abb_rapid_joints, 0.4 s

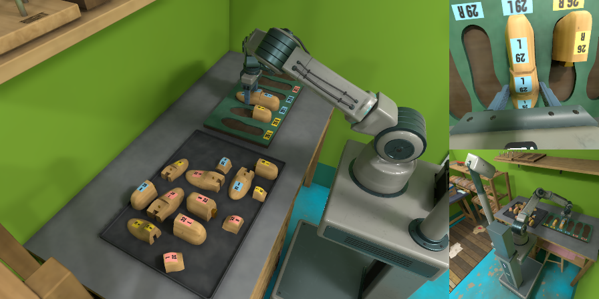R joints -4 64 -55 84 55 63 118, 579 -281 44, -2 0 -100, 1 100 0, 62. Torso joints 515. Base. Camera 202 727 802, 31 -63 -71, -90 -44 0
MoveAbsJ [-3.6,64.0,-55.0,84.0,55.3,62.5,117.6], vmax, fine, tool0;
g_MoveTo 62.5;
Set_torso [515.2];
Set_base [0.0,0.0,0.0];

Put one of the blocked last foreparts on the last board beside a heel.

MoveAbsJ [-3.4,64.8,-54.3,84.0,55.8,61.7,117.4], vmax, fine, tool0;
g_MoveTo 58.6;
Set_base [0.2,0.0,0.0];
